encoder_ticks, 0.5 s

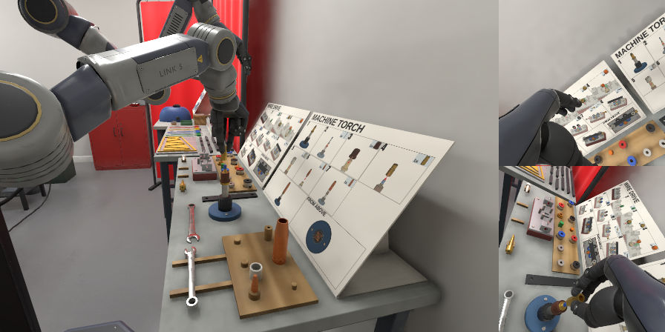R joints 29 46 -59 88 57 -77 -25, 507 -38 187, -1 0 -100, 45 89 0, 3, tips 16 38 124, 24 56 125, 6 56 125, -10 43 56, -22 42 51. L joints 4 57 -3 95 4 -115 1, 559 206 381, 0 0 -100, -100 0 0, 96, tips 15 12 123, 21 -106 124, 4 -106 125, -13 -107 122, -28 -104 102. Torso joints 754. Base. Camera 432 -605 328, 23 92 -32, 97 -23 4
2373,2569,1377,3049,2694,1177,1765,3,16,38,124,24,56,125,6,56,125,-10,43,56,-22,42,51,2092,2699,2015,3132,2090,735,2061,96,15,12,123,21,-106,124,4,-106,125,-13,-107,122,-28,-104,102,754,0,0,2048

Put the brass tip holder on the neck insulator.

2376,2557,1373,3041,2687,1189,1753,0,17,50,120,23,50,123,6,49,121,-10,43,56,-21,41,51,2092,2699,2015,3132,2090,736,2061,96,15,12,123,21,-106,124,4,-106,125,-13,-107,122,-28,-104,102,754,0,0,2048
